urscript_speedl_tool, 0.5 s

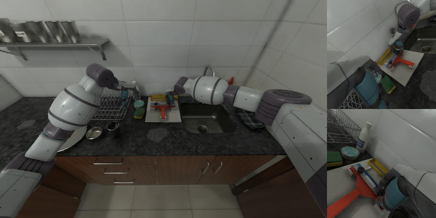R 55 570 708, 0 100 0, -37 0 93, 19, tips 22 39 153, 33 79 154, 9 79 154. L -207 431 546, 0 100 0, -41 0 -91, 86, tips 21 -5 153, 30 -111 155, 6 -112 154. Base. Head 0 42. Camera 645, 0 67 74, 100 0 0

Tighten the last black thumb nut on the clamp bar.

speedl(in_tool([0.002, -0.004, 0.003, 0.00, -0.01, 0.66]), a=5) # right
rq_move(247) # right
set_thumb([-0.002, 0.005, -0.002]) # right
set_index([0.001, -0.003, -0.001]) # right
set_middle([0.000, -0.004, 0.000]) # right
speedl(in_tool([0.000, 0.000, 0.000, 0.00, 0.00, 0.00]), a=5) # left
rq_move(70) # left
set_thumb([0.000, 0.000, 0.000]) # left
set_index([0.000, 0.000, 0.000]) # left
set_middle([0.000, 0.000, 0.000]) # left
set_base([0.000, 0.000, 0.000])
set_head([0.00, 0.00])
